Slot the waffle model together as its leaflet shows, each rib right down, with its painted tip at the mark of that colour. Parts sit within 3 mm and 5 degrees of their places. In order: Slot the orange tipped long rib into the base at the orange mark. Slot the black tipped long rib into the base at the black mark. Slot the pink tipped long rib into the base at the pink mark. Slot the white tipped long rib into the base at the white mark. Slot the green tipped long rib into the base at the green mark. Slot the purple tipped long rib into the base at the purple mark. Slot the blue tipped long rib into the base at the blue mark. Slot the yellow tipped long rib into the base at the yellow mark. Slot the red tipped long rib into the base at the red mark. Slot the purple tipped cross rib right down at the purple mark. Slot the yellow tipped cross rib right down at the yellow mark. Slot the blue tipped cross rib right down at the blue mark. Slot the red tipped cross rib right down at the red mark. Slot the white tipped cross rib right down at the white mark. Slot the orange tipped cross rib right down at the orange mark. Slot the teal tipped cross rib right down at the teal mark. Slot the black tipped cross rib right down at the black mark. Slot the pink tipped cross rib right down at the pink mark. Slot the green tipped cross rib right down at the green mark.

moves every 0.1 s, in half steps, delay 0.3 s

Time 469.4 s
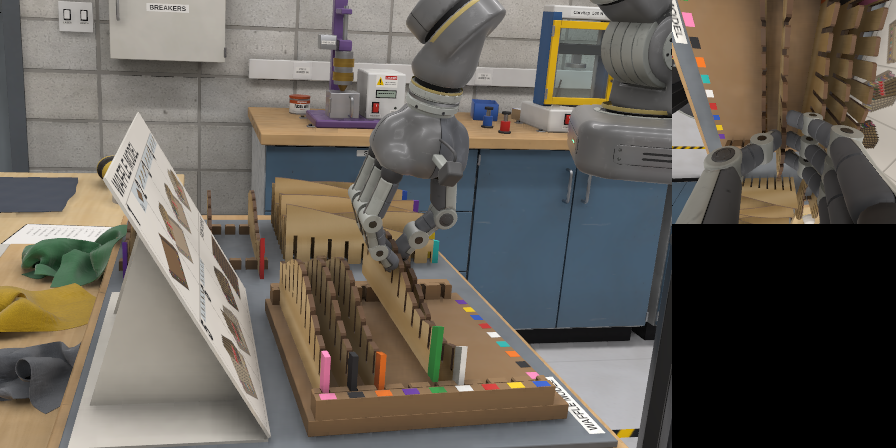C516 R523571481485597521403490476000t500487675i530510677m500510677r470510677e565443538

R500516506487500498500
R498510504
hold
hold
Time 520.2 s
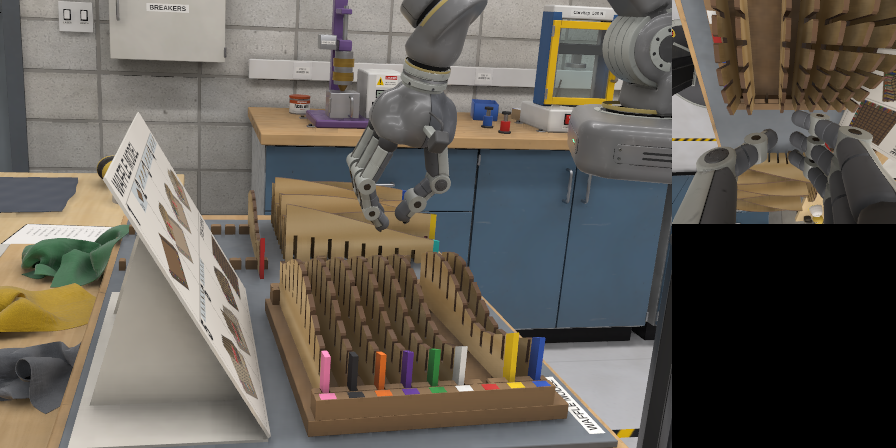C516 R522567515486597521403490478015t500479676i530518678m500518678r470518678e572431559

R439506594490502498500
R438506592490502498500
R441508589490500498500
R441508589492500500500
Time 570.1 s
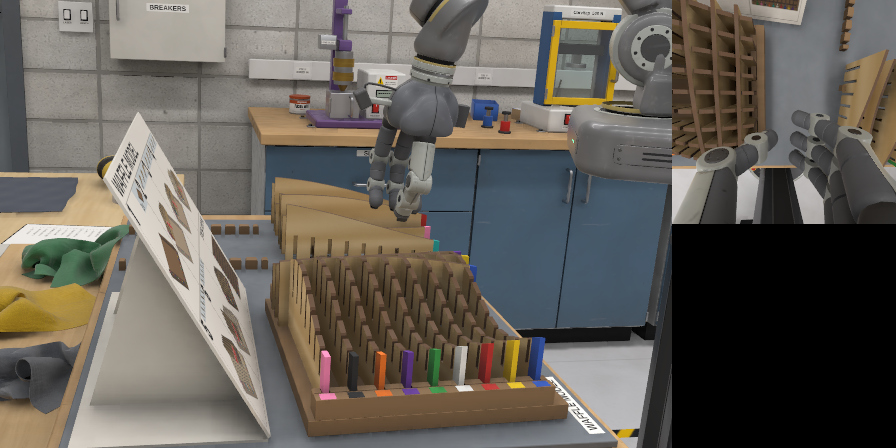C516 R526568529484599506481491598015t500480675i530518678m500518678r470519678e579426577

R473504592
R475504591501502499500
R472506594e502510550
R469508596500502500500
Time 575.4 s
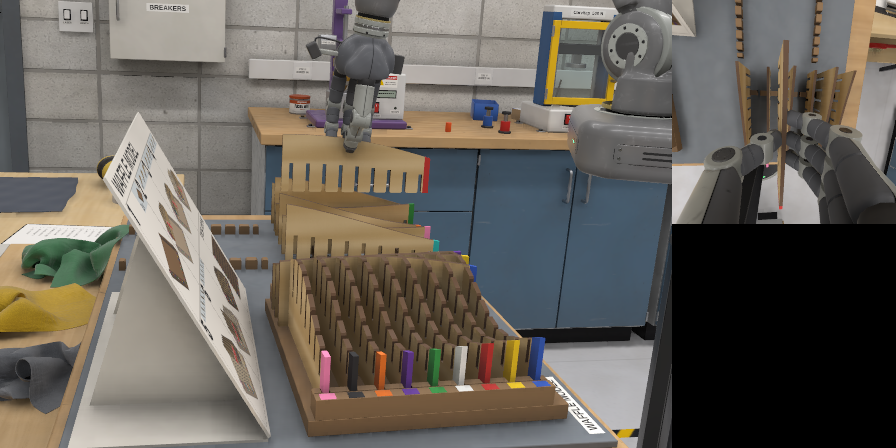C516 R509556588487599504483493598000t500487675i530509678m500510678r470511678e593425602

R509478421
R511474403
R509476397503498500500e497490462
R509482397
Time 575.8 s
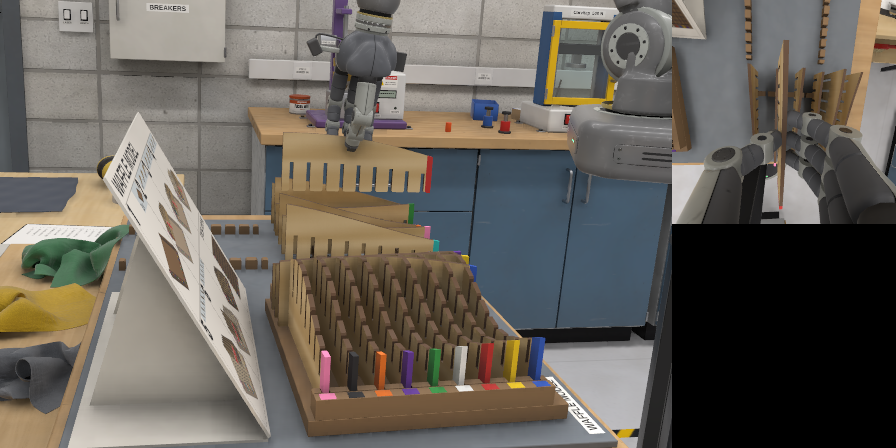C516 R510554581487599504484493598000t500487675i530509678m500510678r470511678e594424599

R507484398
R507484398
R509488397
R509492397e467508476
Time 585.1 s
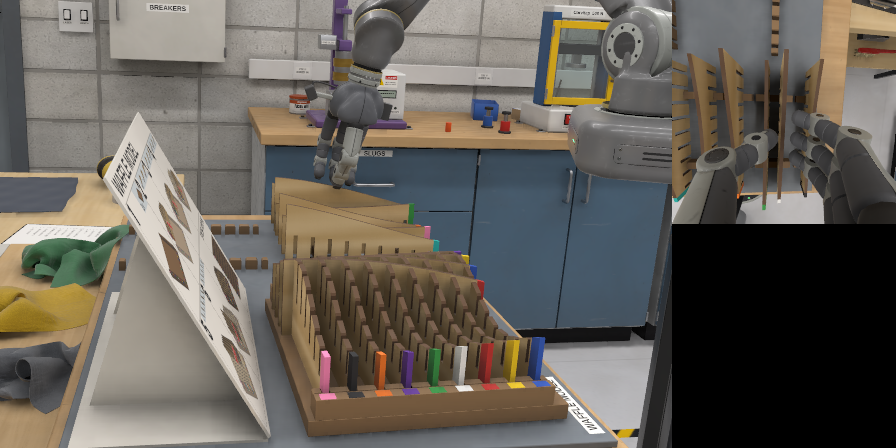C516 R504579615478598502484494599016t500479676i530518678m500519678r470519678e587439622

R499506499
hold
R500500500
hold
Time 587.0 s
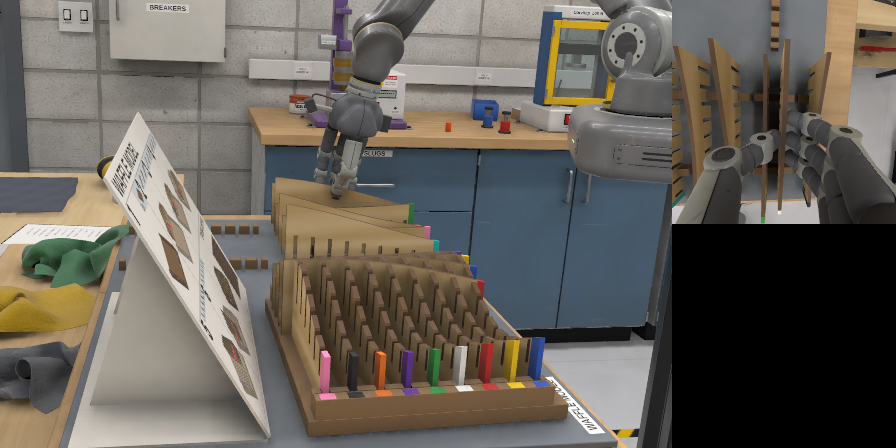C516 R504584615478598503484494598000t500487675i530510678m500510678r470510678e584441623

R500430500e544472495
R500434500e540478496
R499452501
R496472501
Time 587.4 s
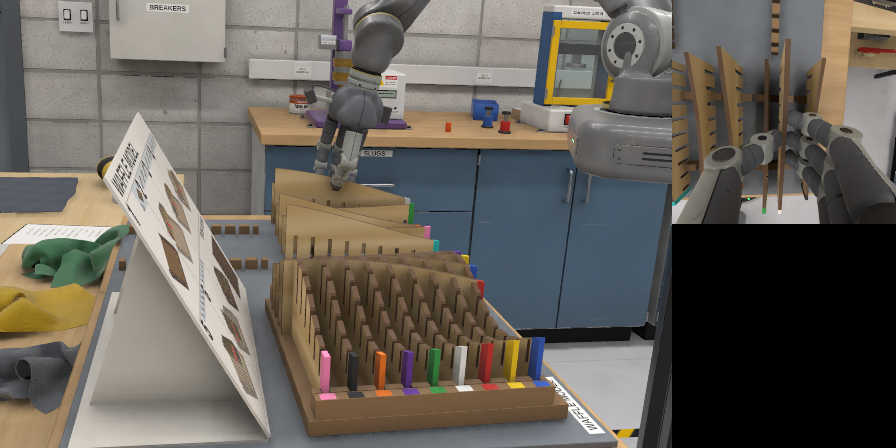C516 R504577615478597503484494598000t500487675i530510678m500510678r470510678e587438621

R499486501
hold
R500498500
hold
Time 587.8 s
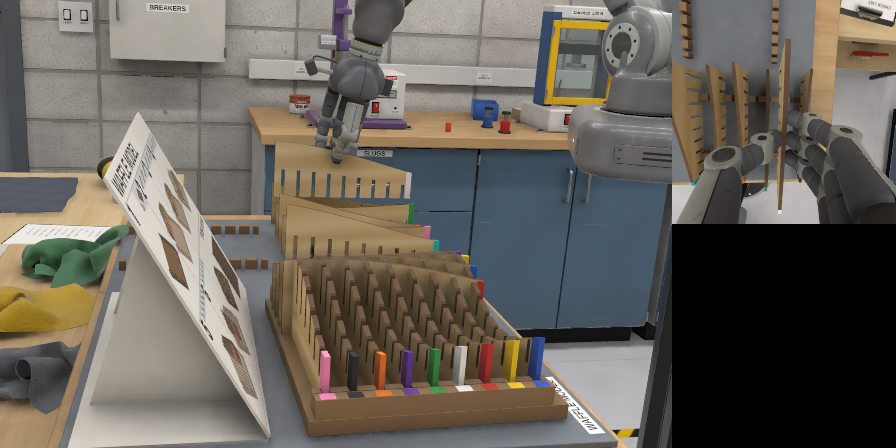C516 R504566615478597503484494599000t500487675i530510678m500510678r470510678e594434620

hold
hold
R505482482
R507464461
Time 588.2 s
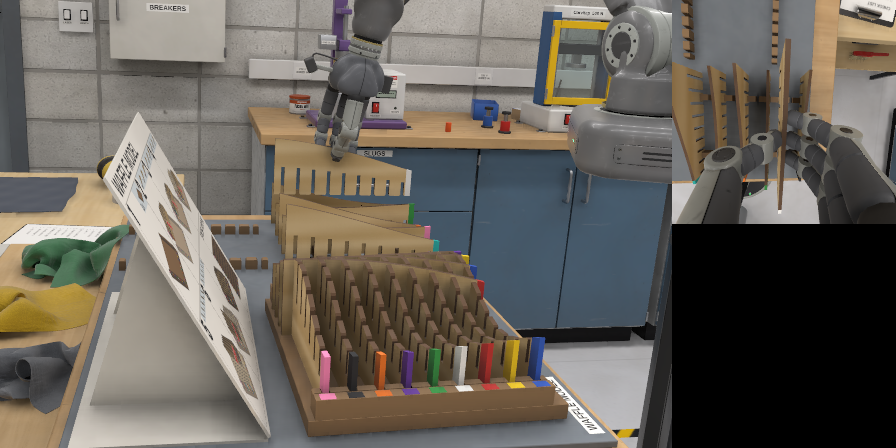C516 R504566615478598503484494598000t500487675i530510678m500510678r470510678e594434620

R507454434
R510454413e514468450
R512468400501498499500e507472448
R513482396e498478448
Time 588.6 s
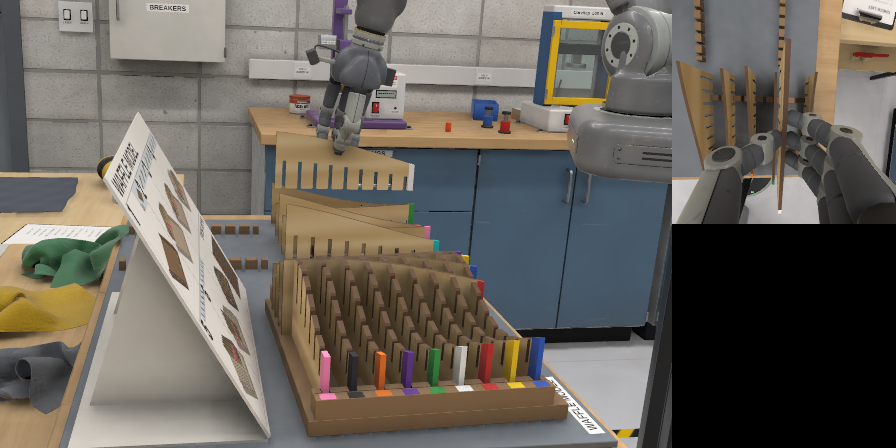C516 R505559607478597503484494599000t500487675i530510678m500510678r470510678e597429614

R512490394e494484452
R510492396e492486456
R509490397e491490457
R510490396500498500500e488492460
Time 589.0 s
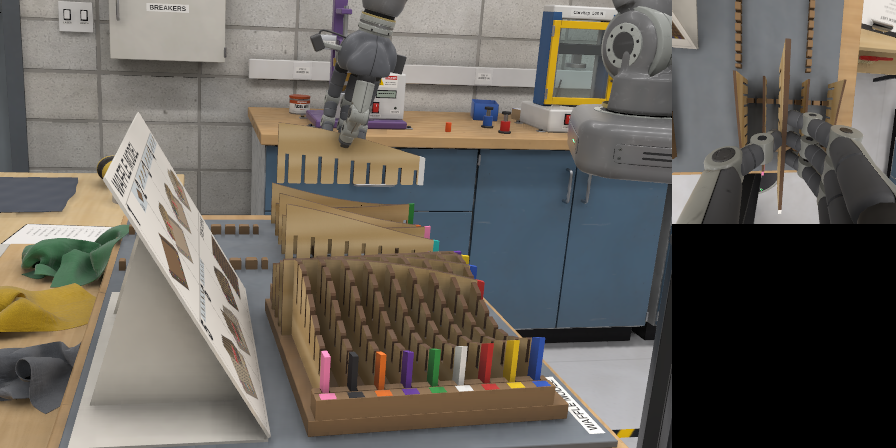C516 R507554587478597503483493598000t500487675i530510678m500510678r470510678e597425605

R510490396e486494461
R512490397e485496463
R510492399e480500467
R510494399e474504469
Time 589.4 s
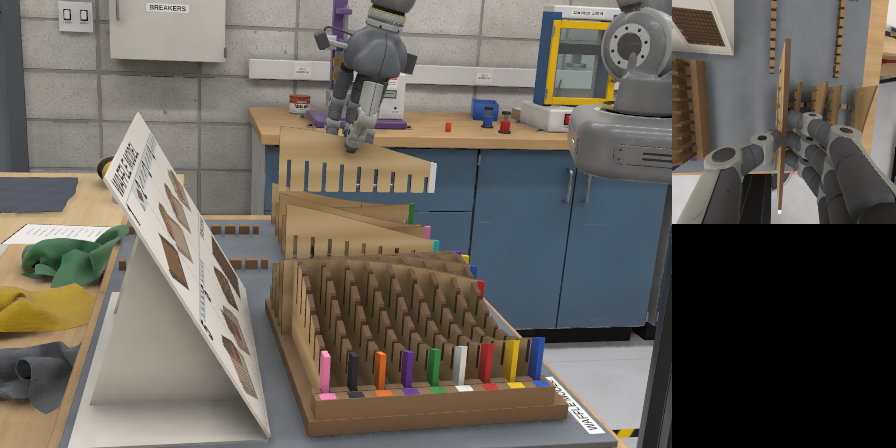C516 R510552564478597504483492598000t500487675i530510678m500510678r470510678e595422594

R509496394500498500500e469506469
R510496393e465508467
R513496393e465510464
R516496396e466512463
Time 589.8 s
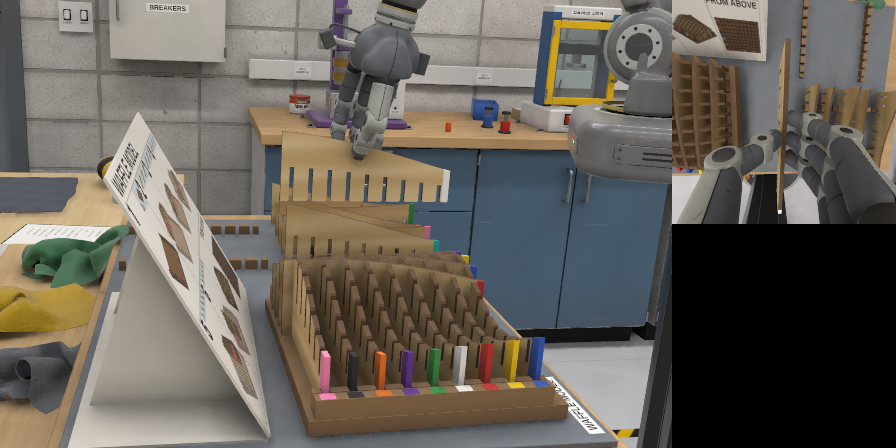C516 R512551541478597504483492598000t500487675i530510678m500510678r470510678e591422586

R516494396499498501500e465514462
R512492397e462516459
R512492397e461520454
R512492397500498500500e463524450
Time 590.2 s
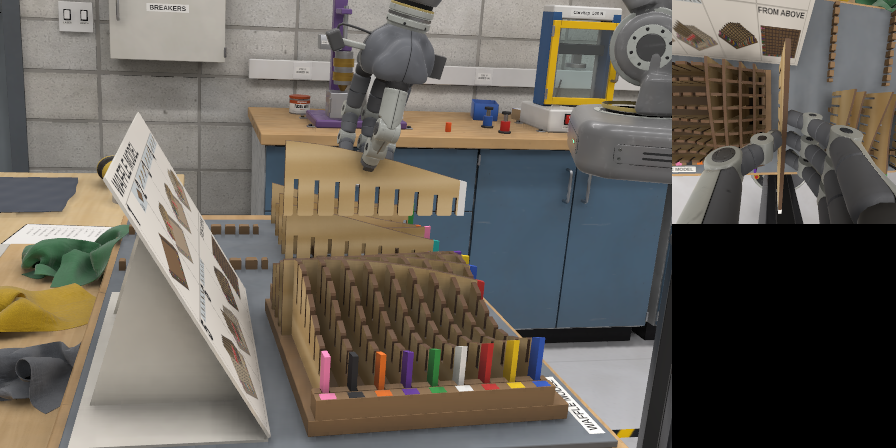C516 R515550517478597504482492598000t500487675i530510678m500510678r470510678e583425578

R512492394
R510494399r500484493
R508502417
R504508442
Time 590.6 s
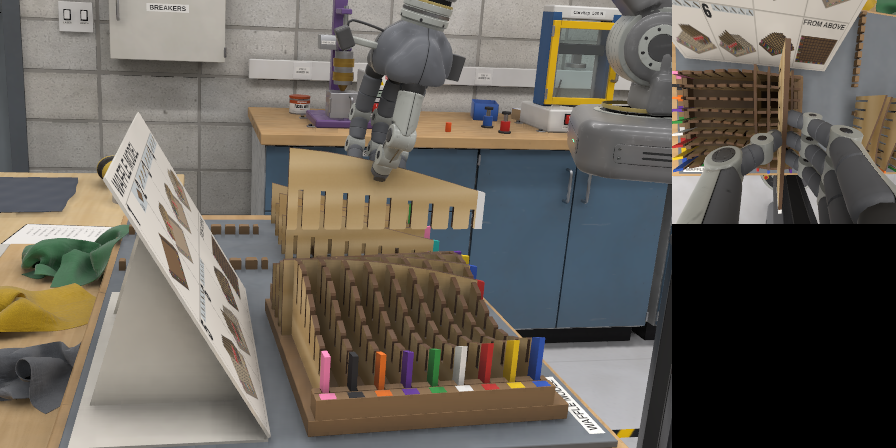C516 R518548494478597504481491598000t500487675i530510678m500510678r470510678e574429568

R503512468
R503512486
hold
hold
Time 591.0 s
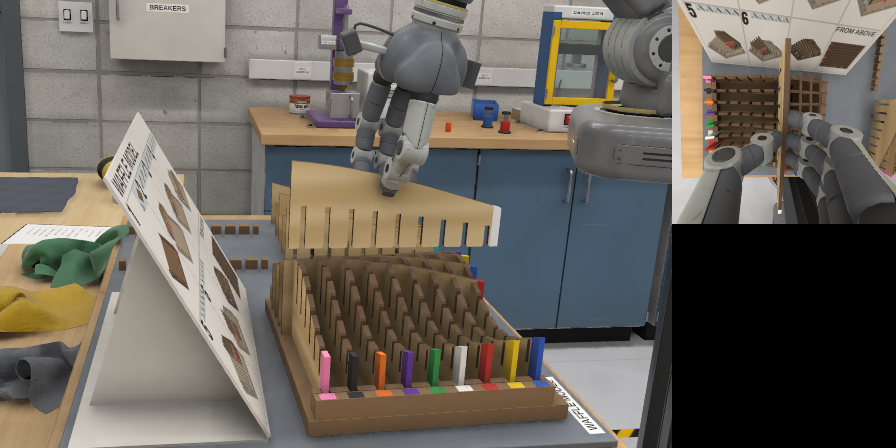C516 R519549478478597504481491598000t500487675i530510678m500510678r470510678e568434556

R500500500
hold
hold
hold
R500506500503500500500
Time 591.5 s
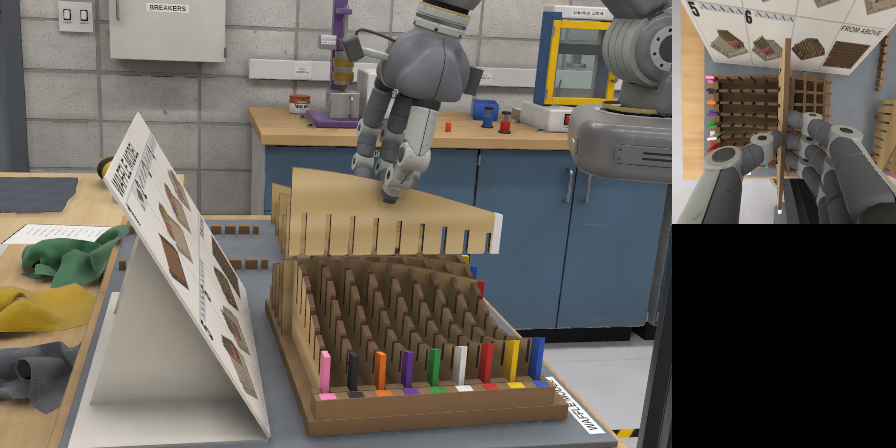C516 R519551477477597504481492598000t500487675i530510678m500510678r470510678e567435555

R497516500
R497536500e478520491
R497552503e472526490
R501556501500500500500
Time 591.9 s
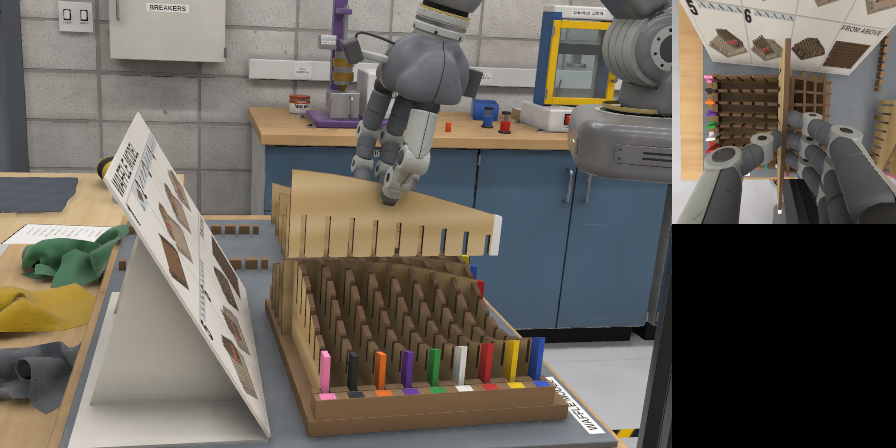C516 R519552477477597505481490598000t500487675i530510678m500510678r470510678e566436554

R504548499
R503534497
R500522500
R501520499
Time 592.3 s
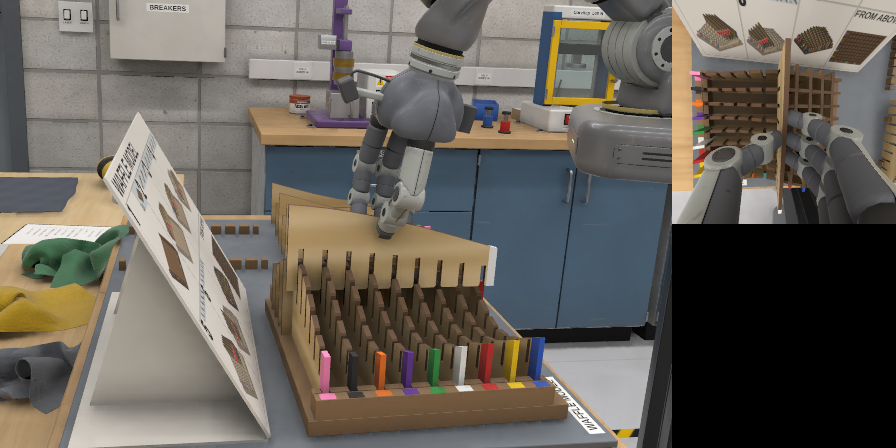C516 R519564477478597506481490598000t500487675i530510678m500510678r470510678e561442551

R503520500
R500520500
R500520500
R500522500
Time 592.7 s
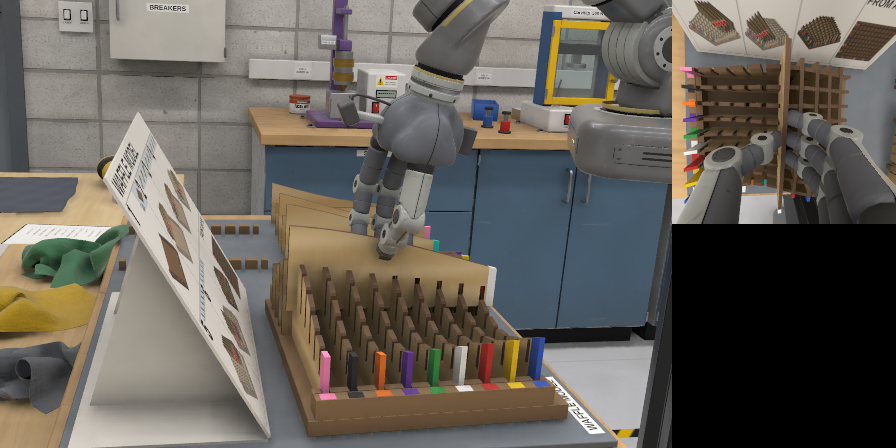C516 R519568477477597506481490598000t500487675i530510678m500510678r470510678e560443550

R500520500
R500512500
hold
hold
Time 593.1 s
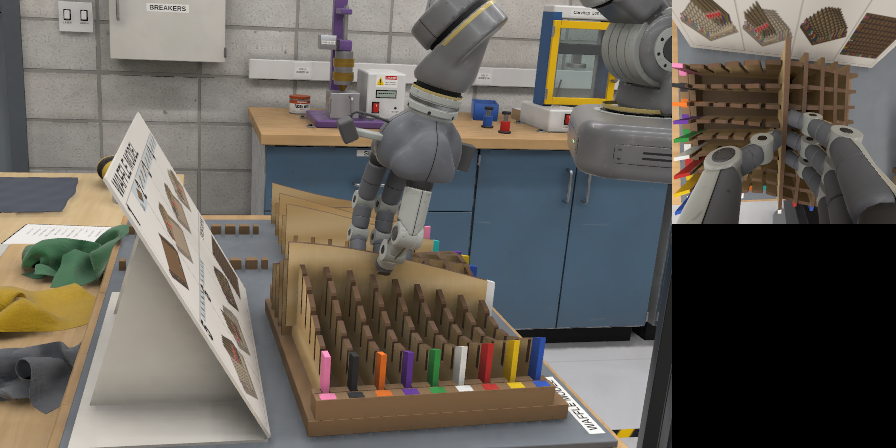C516 R519573477477597506481490598000t500487675i530510678m500510678r470510678e558445548

Rt500520490i500489495m500489495r500487494
Rt500507497i500496498m500496498r500496498
Rt500499500i500501500m500501500r500501500
Rt500498500i500502500m500502500r500502500
Rt500497500i500503500m500503500r500503500
Rt500497500
Rm500502500r500502500
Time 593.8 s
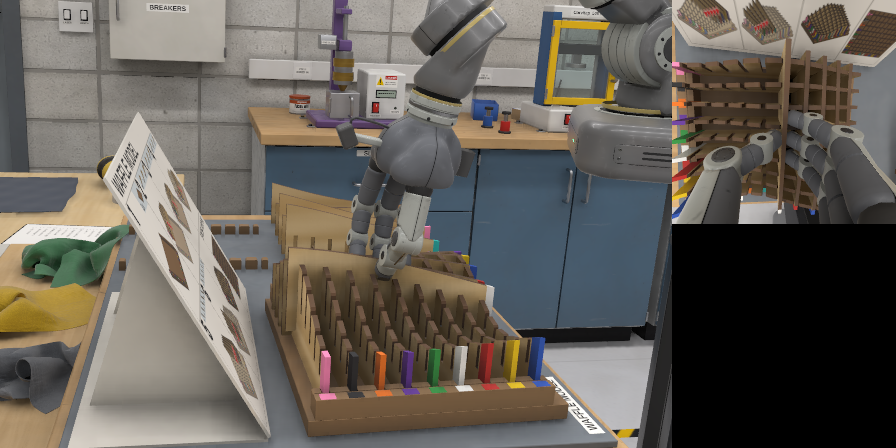C516 R519574477477597505481490598003t500486675i530512678m500512678r470512678e557446548

R501500501t500499500i500503500m500502500r500503500
Rt500499500m500502500
hold
hold
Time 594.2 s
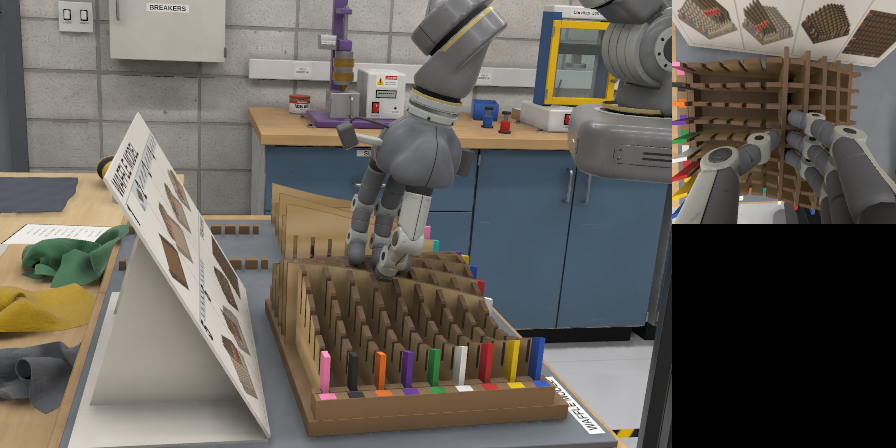C516 R519574476477597505481490598008t500483675i530514678m500514678r470514678e557446548

hold
R500476506t500497500i500502500m500503500r500503500
R499454517e516476526
R493460552i500502500e519470548
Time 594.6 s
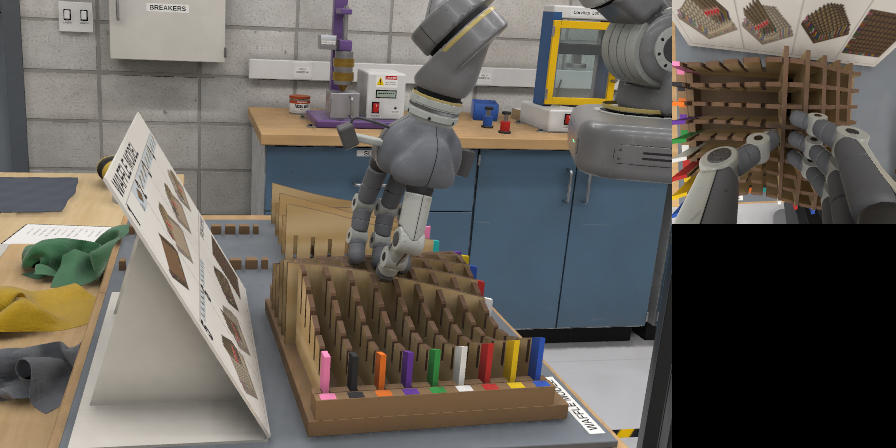C516 R519574477477597505481490598010t500482675i530516678m500516678r470516678e557446548

R486484589e520468560
R484500604500502500500e521470565
R485506606499502501500e521474562
R484508607e523476560
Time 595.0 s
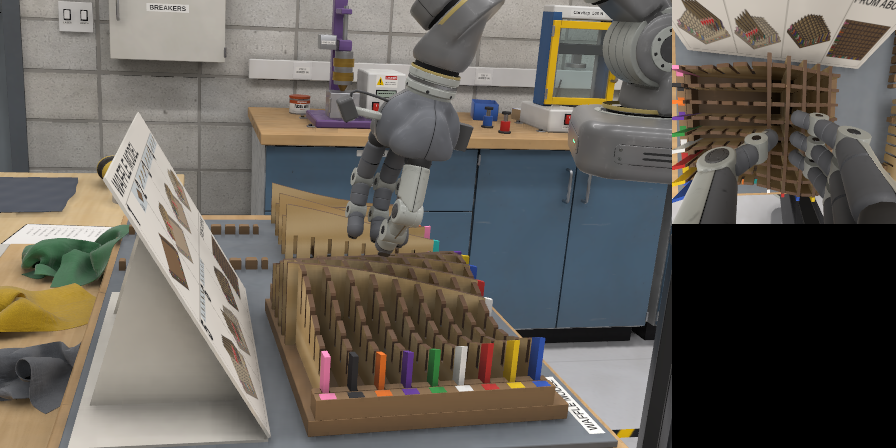C516 R518567485477597505481490598015t500480675i530518678m500518678r470518678e561441553

R481506610e524478559
R479506611500502500500e524482556
R481506610e526484555
R482506608499500501500e526486552
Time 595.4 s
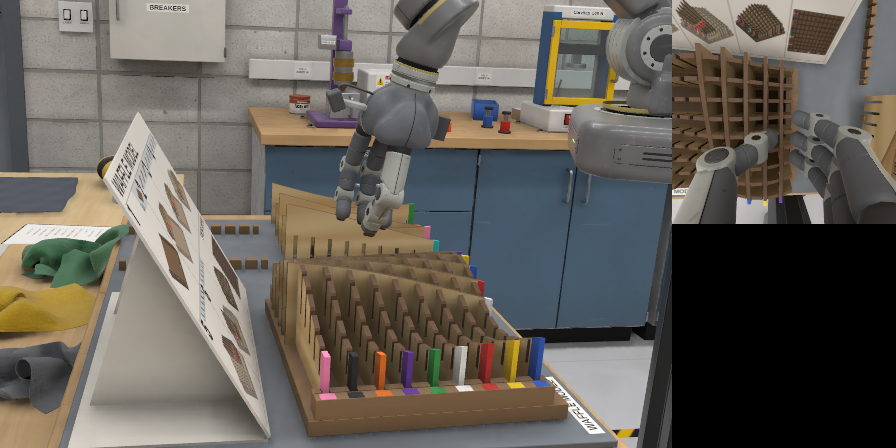C516 R515568508476597504481491598016t500479675i530518678m500519678r470519678e566435568

R481506610e527488551
R481506610501502501500e525492548
R482508608501502501500e522496548
R482510608499502501500e520498549
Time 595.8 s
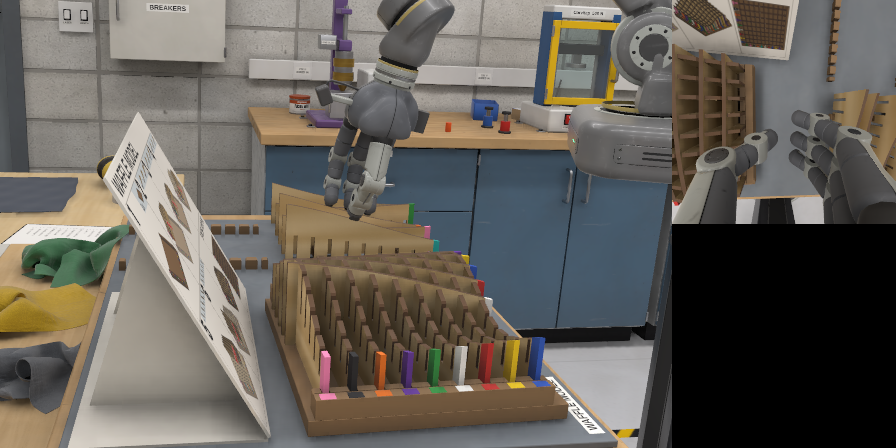C516 R510570532476597503482492598016t500479675i530518678m500519678r470519678e571431580

R482510611e519500550
R485508611e518504552
R485510608500500503500e518506552
R485514606e513512553
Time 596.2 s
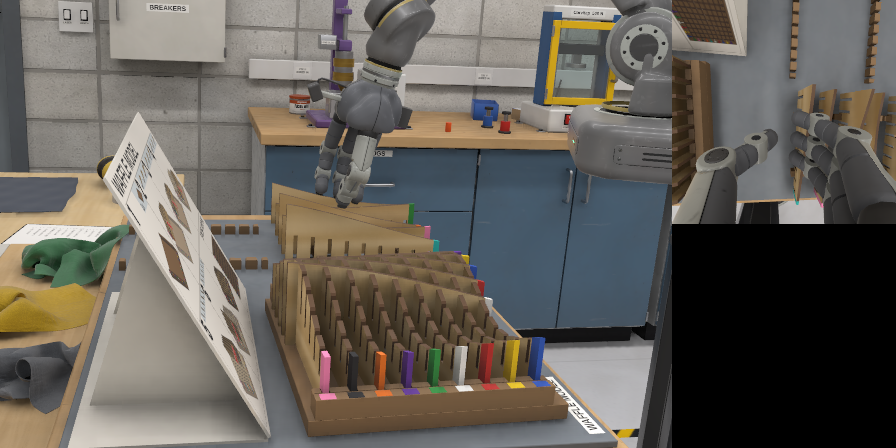C516 R506572557475597503483492598016t500479675i530518678m500519678r470519678e576430591

R485518603499502501500
R486518586
R490516563
R494514538
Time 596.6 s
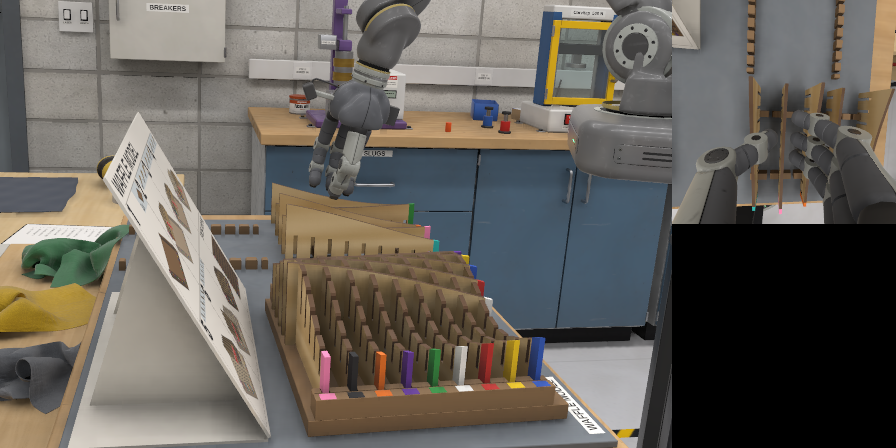C516 R502575583474596502483493598016t500479675i530518678m500519678r470519678e580433606

R496512520
hold
hold
hold
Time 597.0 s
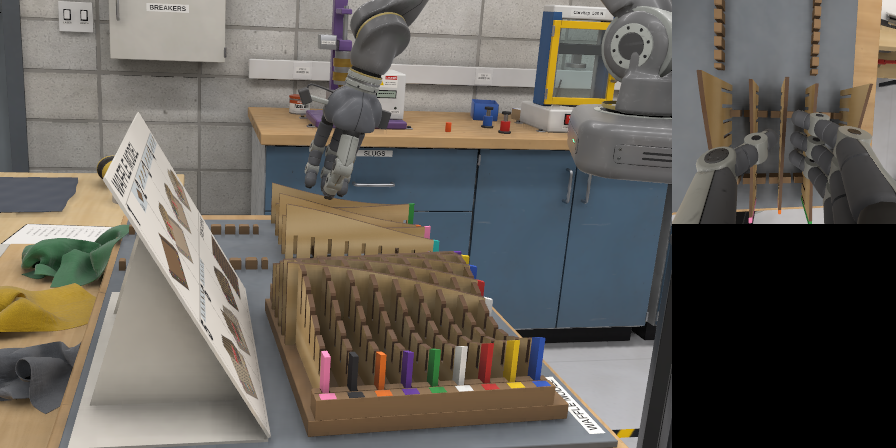C516 R501578593474596502484493598016t500479675i530518678m500519678r470519678e580436612

hold
hold
R501516501
R503530500499500501500
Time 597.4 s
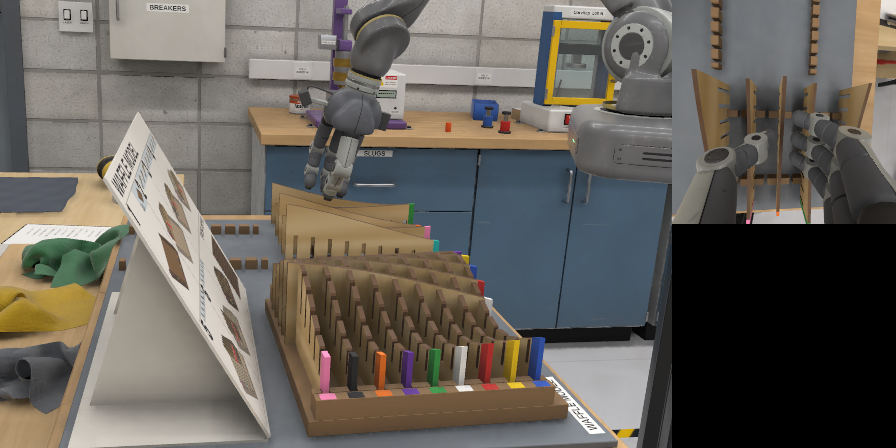C516 R501578593473596502484493598016t500479675i530518678m500519678r470519678e580436611

R503534500
R503532500e479514498
R501524499e483512499
R500516500
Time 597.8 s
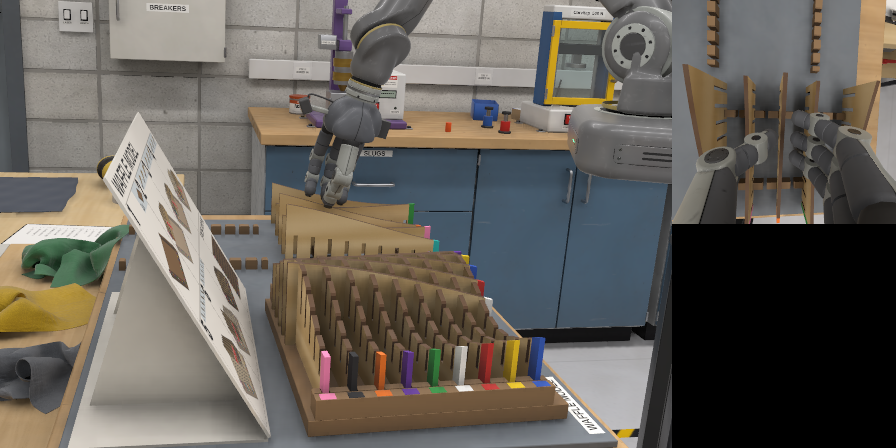C516 R501583593473596502484494598016t500479675i530518678m500519678r470519678e578437611

hold
hold
R500500500
hold
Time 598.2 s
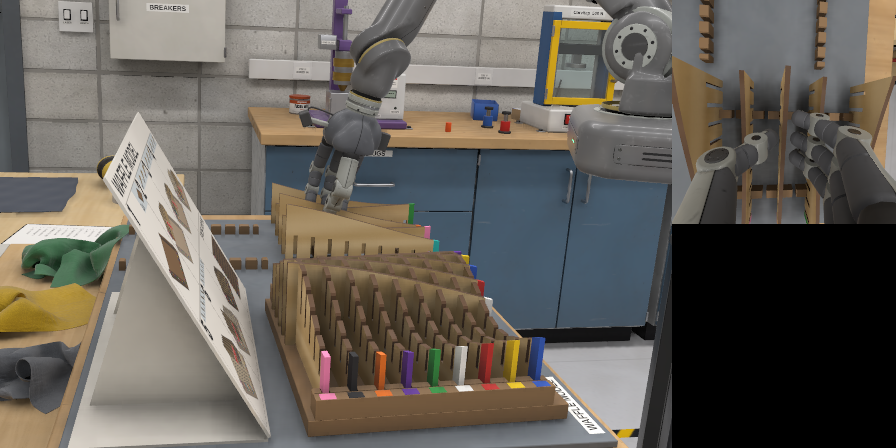C516 R501588593473596502484494598016t500479675i530518678m500519678r470519678e574440611

R500500500
hold
Rt500503500i500496500m500496500r500495500
Rt500504500i500495500m500495500
Ri500495500m500495500r500495500
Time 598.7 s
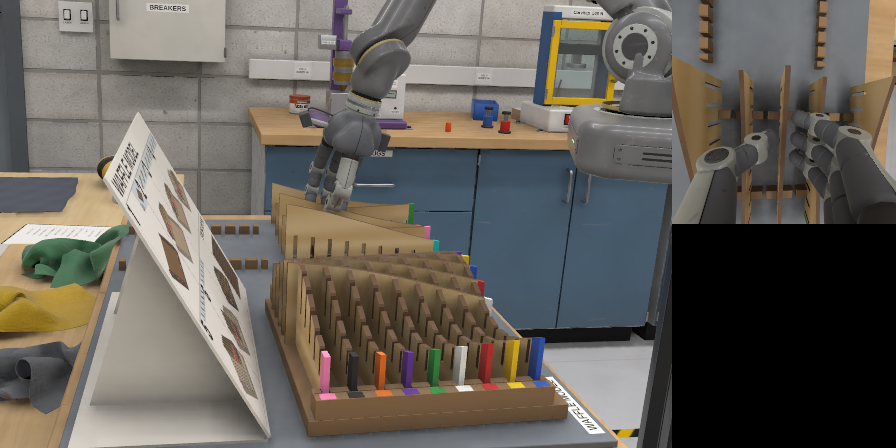C516 R501588593473596502484494598016t500479675i530518678m500519678r470519678e574440611

Rt500504501i500495500m500495500r500494500
Rt500504500i500495500m500495500r500494500
Rt500504500i500495500m500495500r500494500
Rt500501500i500495500m500495500r500499500
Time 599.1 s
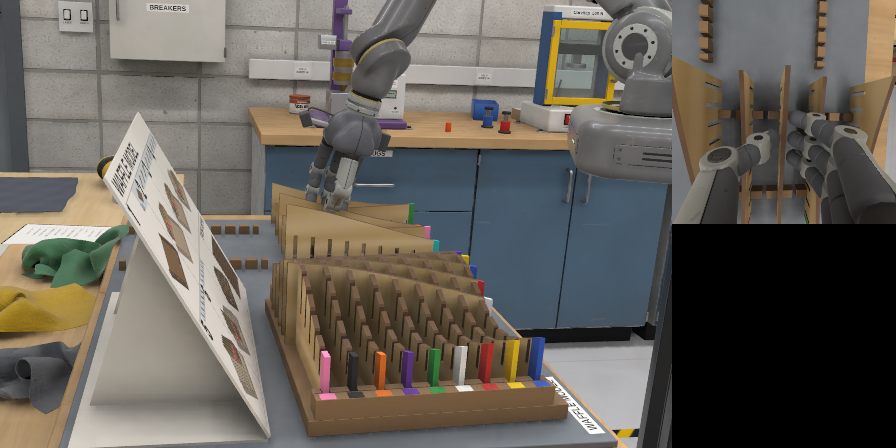C516 R501588593473596502484494598008t500483675i530514678m500514678r470514678e574440611

Rt500506497i500497498m500498498r500497498
Rt500517492i500493496m500493496r500491496
Rt500527486i500488494m500488494r500486494
R500498500t500528485i500486494m500486494r500485493
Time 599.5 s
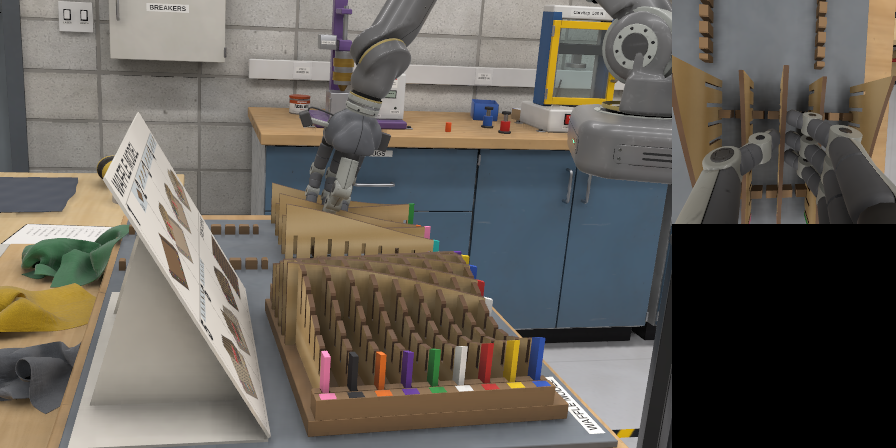C516 R501587593473596502484494598003t500484676i530510679m500510679r470510679e574440611

R500490500i500486494r500485493
R500480500
R500472500
R500468500r500485493
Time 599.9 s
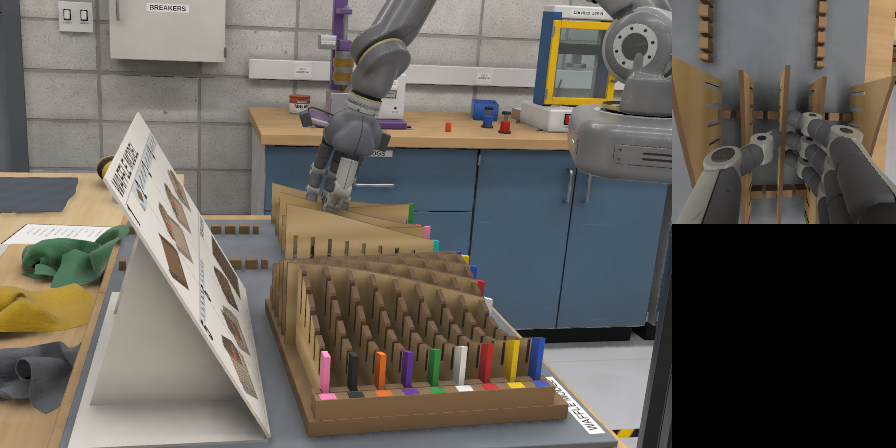C516 R501587593473596502484494598000t500487675i530510678m500510677r470510678e574440611

R500476500
R499486499
R499494499
hold
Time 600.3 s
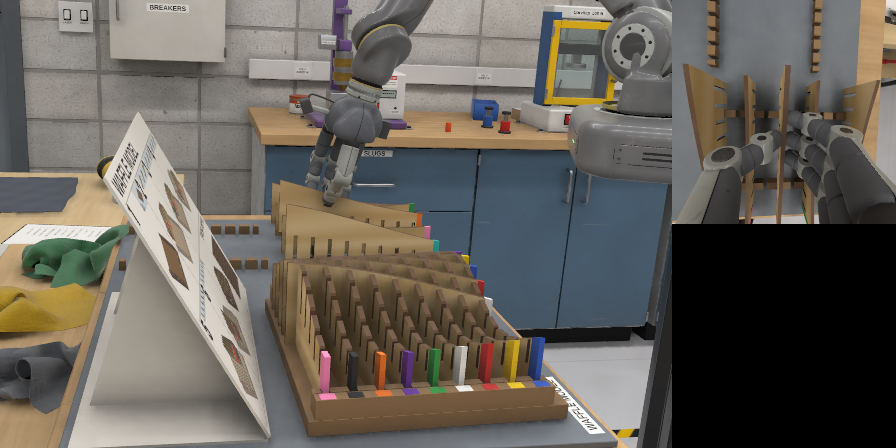C516 R501581593473596502484493598000t500487675i530510678m500510677r470510678e578437611

hold
R501476489
R501452475
R506430456e538468479
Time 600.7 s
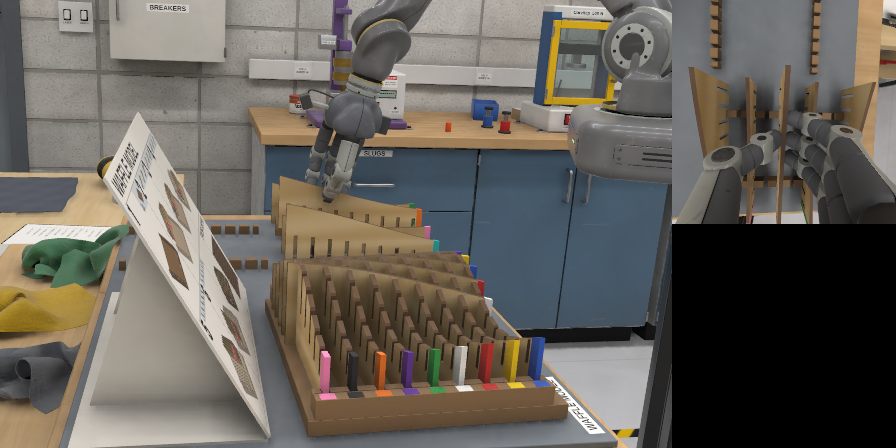C516 R501580593473596502484494598000t500487675i530510678m500510677r470510678e579437611

R508422438e542464469
R509430421e533466459
R511446408500498500500e519472453
R510462399e505480452
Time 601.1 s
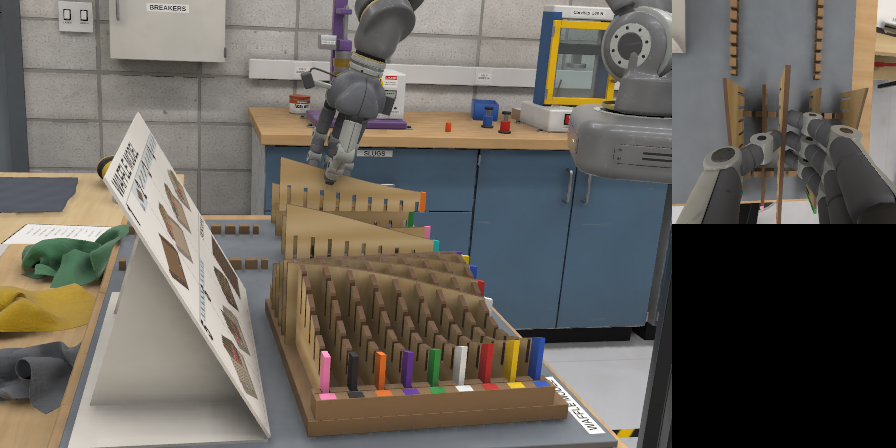C516 R502566584472596502484493598000t500487675i530510678m500510677r470510678e587430606

R509474394e494488454
R512482394e488494457
R512486394500498500500e483498458
R512490397e478502461
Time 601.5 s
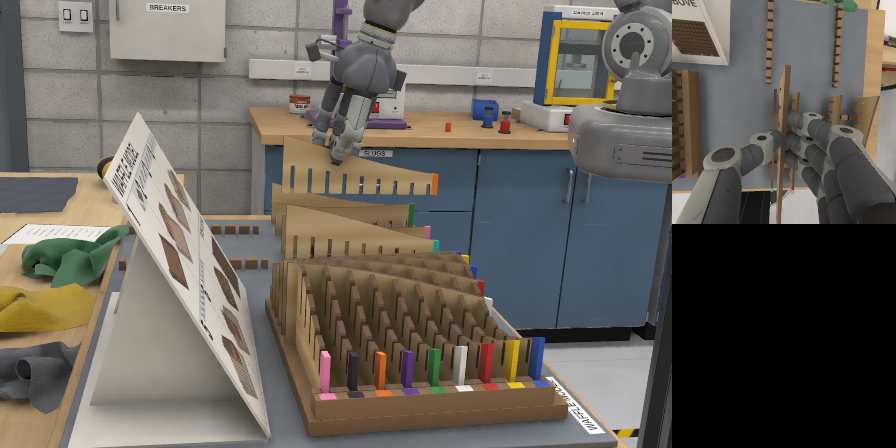C516 R504557562472596502483493598000t500487675i530510678m500510677r470510678e589425595

R512494397e473504462
R513498396e469508460
R512498394500498500500e467512457
R513496390e464514457
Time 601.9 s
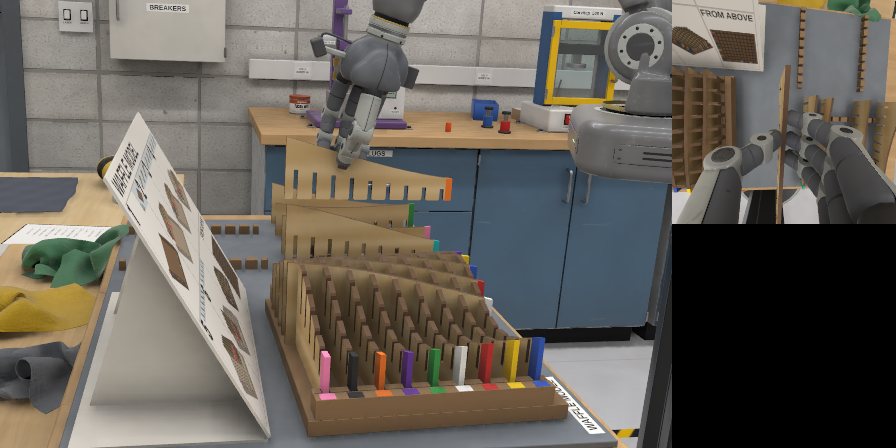C516 R507555542472596502483492598000t500487675i530510678m500510677r470510678e586424588

R512494389
R512494392500498500500
R512494392
R513492390e463524447
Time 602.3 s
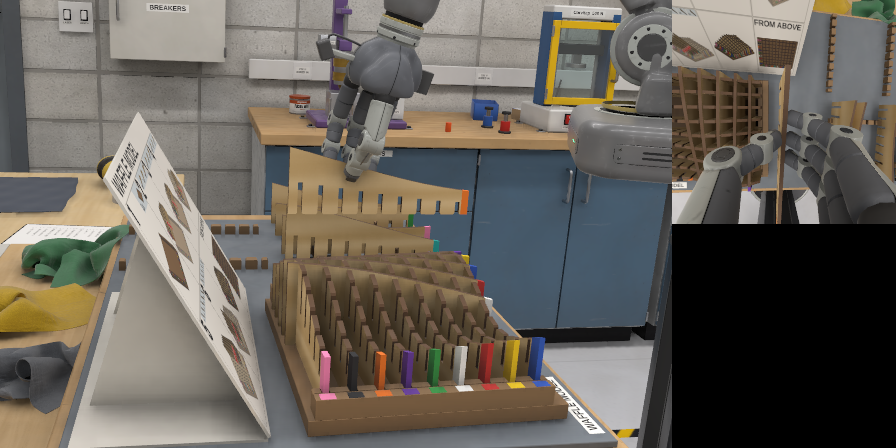C516 R510554515472596503482492598000t500487675i530510678m500510677r470510678e577427576

R513492393e464528446
R512496394
R512498394499498501500
R512502397
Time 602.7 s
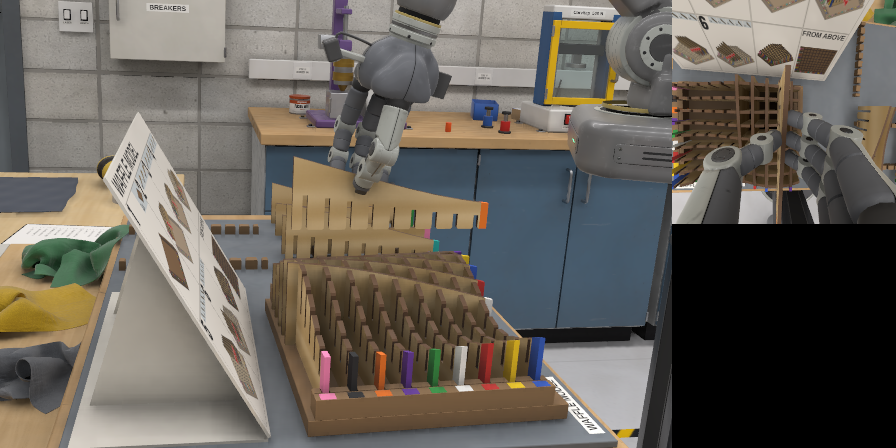C516 R512553494473596503481492598000t500487675i530510678m500510677r470510678e571431567

R511508403500498500500
R508520422e476540444
R507528448t500526486i500485493e479534459
R502526476e487520477
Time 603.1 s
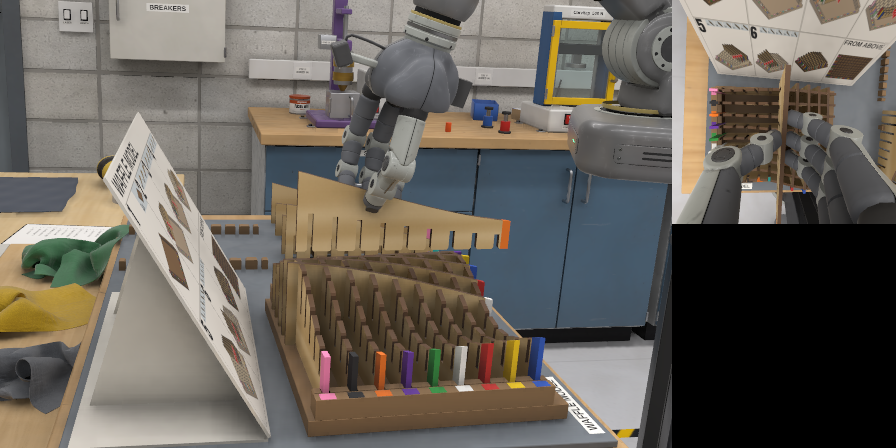C516 R515553468473596503481491598000t500487675i530510678m500510677r470510678e563440549

R500516494e493508493
R500506500
hold
R500498500
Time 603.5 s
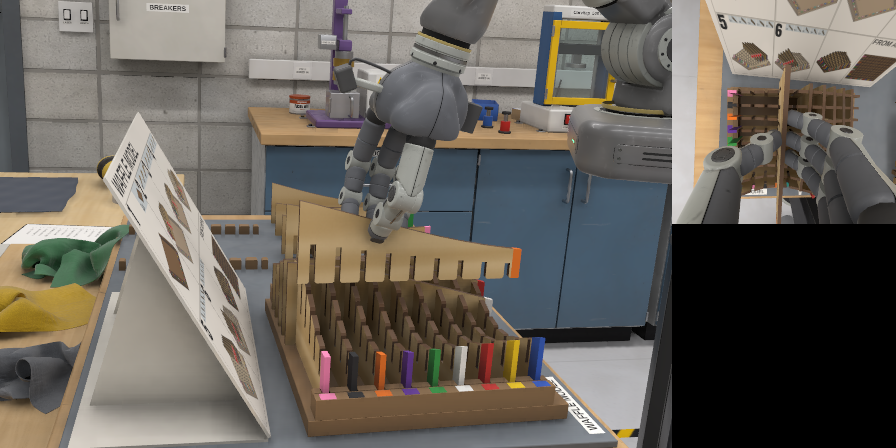C516 R516559461473596503480491598000t500487675i530510678m500510677r470510678e560445542

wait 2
R499504501503500500500
R497512500
R497530500
R499546501
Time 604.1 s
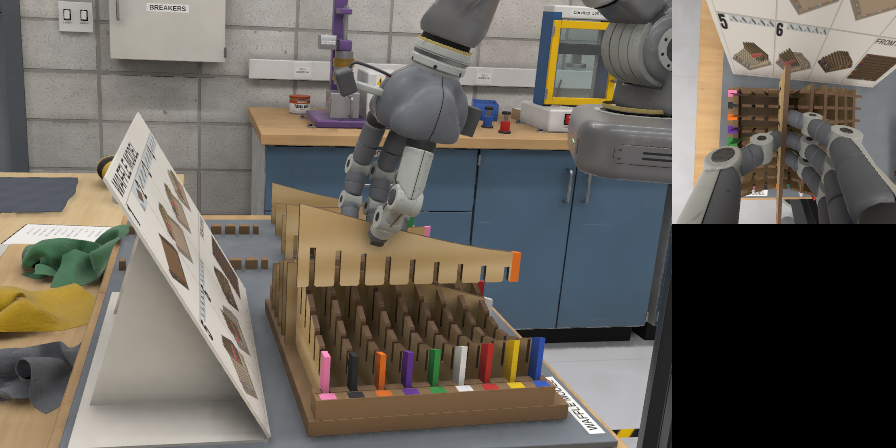C516 R516559461472596503480491598000t500487675i530510678m500510677r470510678e560446542

R500548500
R500540497
R500528500
R501520501
